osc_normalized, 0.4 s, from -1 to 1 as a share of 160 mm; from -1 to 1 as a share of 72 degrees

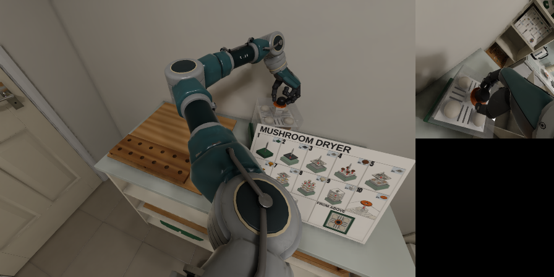R 18 -735 255, 1 1 -100, -98 -20 -2, 37, tips 16 21 124, 25 73 126, 7 74 126, -10 41 57, -22 41 52. Base. Head -68 45. Camera 82 -84 613, 26 -65 -71, -93 -37 0

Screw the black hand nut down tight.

[0.005, 0.006, 0.004, -0.003, -0.005, 0.517, 0.06, -0.006, -0.003, 0.000, -0.001, -0.008, 0.001, 0.000, 0.000, 0.000, 0.001, -0.009, 0.037, 0.002, -0.008, 0.036, 0.000, 0.000, 0.000, 0.000, 0.000]
